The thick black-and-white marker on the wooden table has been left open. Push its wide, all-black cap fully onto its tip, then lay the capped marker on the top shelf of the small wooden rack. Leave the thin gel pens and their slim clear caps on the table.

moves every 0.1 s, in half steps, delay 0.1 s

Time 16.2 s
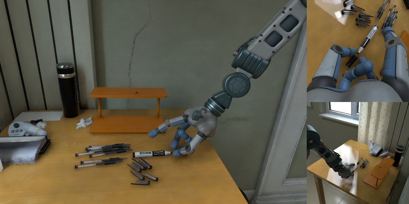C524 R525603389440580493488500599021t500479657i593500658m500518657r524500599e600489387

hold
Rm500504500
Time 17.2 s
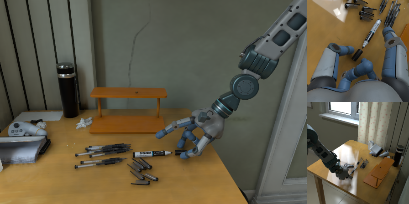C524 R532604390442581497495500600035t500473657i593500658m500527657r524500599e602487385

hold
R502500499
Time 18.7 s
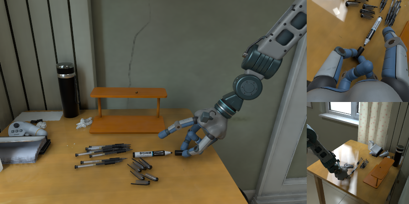C524 R533604390442581498497500600010t500485658i593500658m500513658r524500599e603486384

Rt500507496m500494496
R500502500500498500500
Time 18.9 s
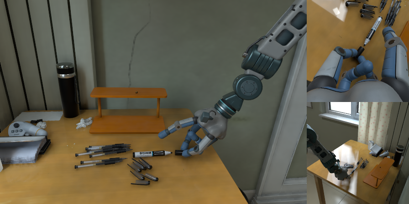C524 R533604390442581498497500600009t500485658i593500658m500513658r524500599e603486384

R496502502500490500500
R492500506500482500500
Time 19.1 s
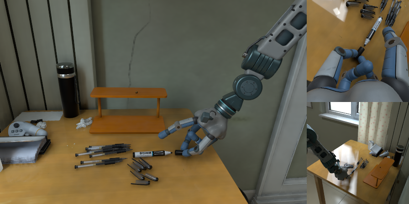C524 R533604389442581497495500600007t500487657i593500658m500513657r524500599e603486384

R485502506499484498500
R482502503500490500500
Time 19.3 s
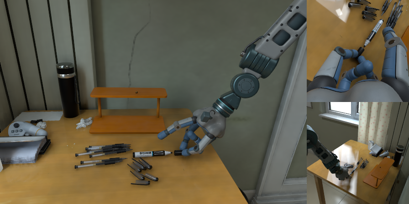C524 R532604390442581494488500599007t500487657i593500658m500513657r524500599e603487386

R478502498500496500500
R477502497
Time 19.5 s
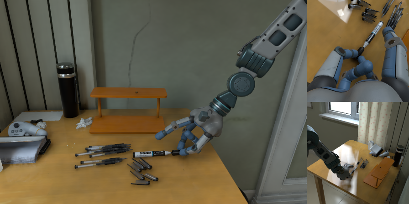C524 R530604390443581492486500599007t500488656i593500658m500513657r524500599e602488388

R475502497
R477502497
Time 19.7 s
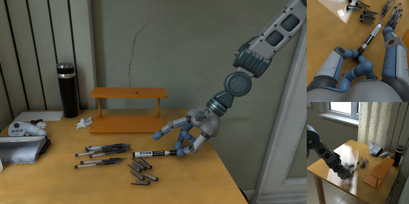C524 R528604390443582492486500599007t500488656i593500658m500513657r524500599e601489387

R484502498
hold
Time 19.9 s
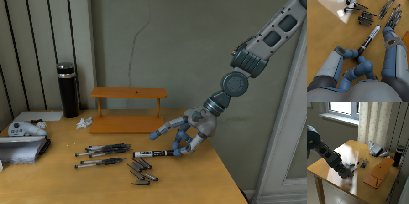C524 R526604389443582492486500599007t500488656i593500658m500513657r524500599e600489387

hold
hold
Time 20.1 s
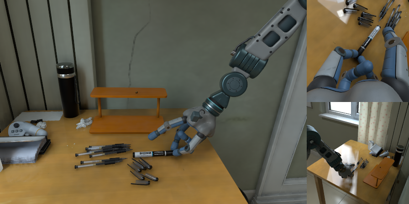C524 R525604389443582492486500599007t500488656i593500658m500513657r524500599e599489387

Rt500489499m500507500
Rt500490498
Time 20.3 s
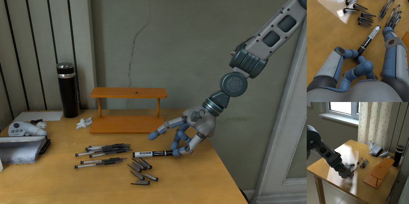C524 R525604389443582492486500599007t500488656i593500658m500513657r524500599e599489387

Rt500490498m500507500
Rt500495501m500508500
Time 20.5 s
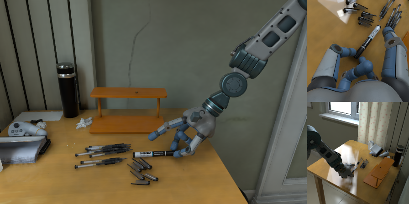C524 R525604389443582492486500599020t500479655i593500658m500518657r524500599e599489387

Rt500499503m500504501
Rt500501503m500502501
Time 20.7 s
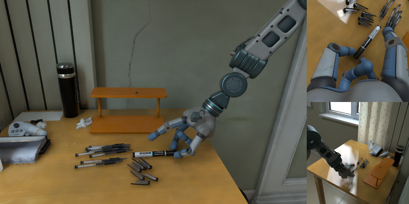C524 R525604389443582492486500599027t500476655i593500658m500522657r524500599e599489387

hold
Rm500499500
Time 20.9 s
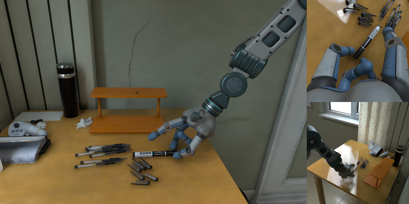C524 R525604389443582492486500599027t500477657i593500658m500523658r524500599e599489387

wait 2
R498482501500498500500
R496468500504494498500
